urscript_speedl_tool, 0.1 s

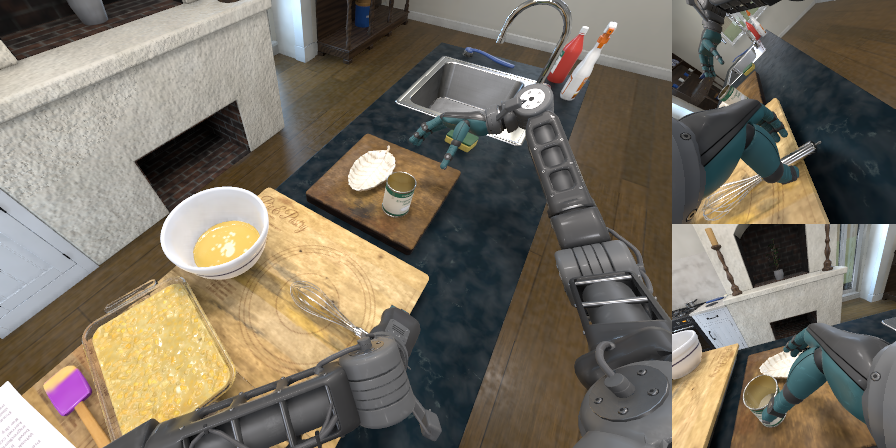R 228 472 585, -62 69 -36, -52 -1 86, 95, tips 15 -8 124, 21 101 126, 4 102 125, -13 101 122. L 101 576 152, -8 100 4, -56 -1 -83, 50, tips 15 -14 124, 21 -80 125, 4 -79 125, -12 -80 122. Base. Head -41 53. Camera 669, 0 80 61, 100 0 0

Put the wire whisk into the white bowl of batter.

speedl(in_tool([0.000, 0.000, 0.000, 0.00, 0.00, 0.00]), a=5) # right
rq_move(3) # right
set_thumb([0.000, 0.000, 0.000]) # right
set_index([0.000, 0.000, 0.000]) # right
set_middle([0.000, 0.000, 0.000]) # right
set_ring([0.000, 0.000, 0.000]) # right
speedl(in_tool([0.000, 0.000, 0.000, 0.00, 0.00, 0.00]), a=5) # left
rq_move(121) # left
set_thumb([0.000, 0.000, 0.000]) # left
set_index([0.000, 0.000, 0.000]) # left
set_middle([0.000, 0.000, 0.000]) # left
set_ring([0.000, 0.014, 0.000]) # left
set_base([0.000, 0.000, 0.00])
set_head([0.00, 0.00])
